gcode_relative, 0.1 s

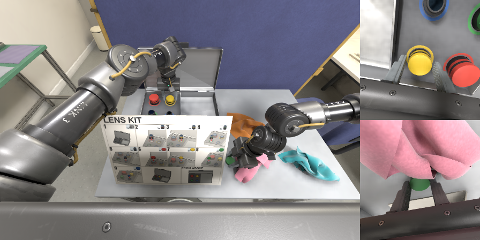R 327 -221 14, 0 28 -96, -100 0 0, 37. L 661 56 62, 0 0 -100, 1 100 0, 53. Base. Head 0 54. Camera 123 0 602, 58 0 -81, 0 -100 0

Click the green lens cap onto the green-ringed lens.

T1 G91 G1 X1.0 Y0.0 Z8.0 A0.0 B0.0 C0.0 S27.1
T2 G91 G1 X-1.0 Y0.0 Z9.0
